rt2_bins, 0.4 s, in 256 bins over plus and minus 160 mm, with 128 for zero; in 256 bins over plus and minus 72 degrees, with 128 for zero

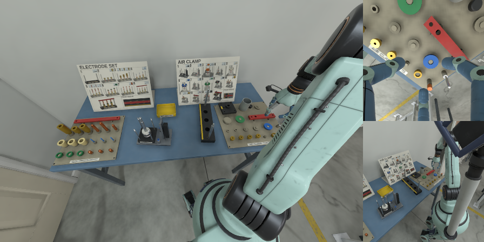R 222 -448 1013, 0 1 -100, -6 -100 -1, 65, tips 0 -41 146, 35 20 146, -35 20 147. Base. Head -24 54. Camera 39 180 1520, 53 -24 -81, -41 -91 0

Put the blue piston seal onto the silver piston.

0 111 105 82 128 128 126 138 128 128 128 128 128 128 128 128 128 128 128 128 128 128
